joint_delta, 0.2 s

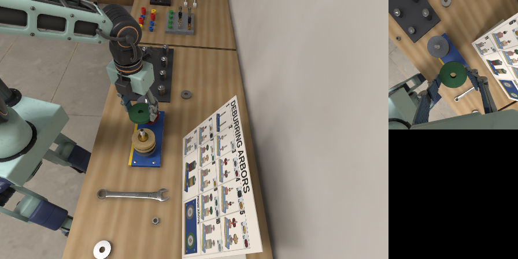R joints 46 24 84 115 -24 62 -34, 386 170 210, 1 5 -100, 99 -14 0, 74. Torso joints 330. Base. Camera 600 -221 758, -6 56 -83, 97 23 9

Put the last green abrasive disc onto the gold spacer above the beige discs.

R538513495508487493467490
